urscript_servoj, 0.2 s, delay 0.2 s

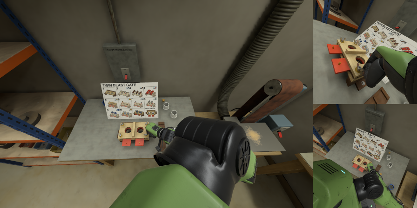R joints -38 26 123 -33 32, 331 -240 92, 27 7 -96, 96 -9 26, 0, tips 21 44 80, 16 53 126, 6 43 75, -10 40 66. Torso joints 890. Base. Head -49 52. Camera 101 -58 778, 41 -47 -78, -75 -66 0
servoj([-0.6647, 0.4481, 2.1551, -0.5727, 0.5600])
rq_move(255)
set_thumb([0.021, 0.044, 0.080])
set_index([0.016, 0.053, 0.126])
set_middle([0.006, 0.043, 0.075])
set_ring([-0.010, 0.040, 0.066])
set_torso([0.890])
set_base([0.000, 0.000, 0.0000])
set_head([-0.8495, 0.9004])

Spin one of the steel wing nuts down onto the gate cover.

servoj([-0.6797, 0.3826, 2.1760, -0.5784, 0.4956])
set_thumb([0.022, 0.045, 0.081])
set_index([0.017, 0.050, 0.125])
